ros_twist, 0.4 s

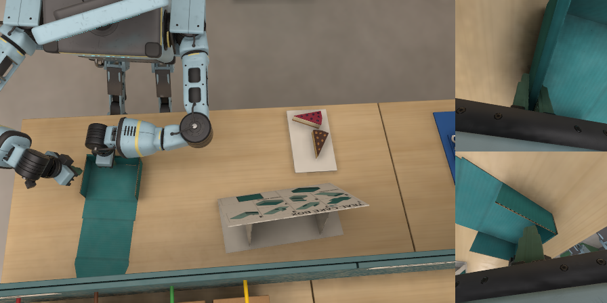R 495 -109 850, -23 28 -93, -67 -74 -6, 0. L 422 -20 767, 0 0 -100, 100 -1 0, 9. Base. Camera 904 338 2090, -37 4 -93, -2 100 5

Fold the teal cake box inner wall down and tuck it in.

right_twist: {linear: {x: -0.047, y: -0.008, z: 0.006}, angular: {x: 0.02, y: -0.02, z: -0.58}}
right_gripper: {position: 0.000}
left_twist: {linear: {x: 0.000, y: 0.000, z: 0.000}, angular: {x: 0.00, y: 0.00, z: 0.00}}
left_gripper: {position: 0.004}
cmd_vel: {linear: {x: 0.000, y: 0.000}, angular: {z: 0.000}}
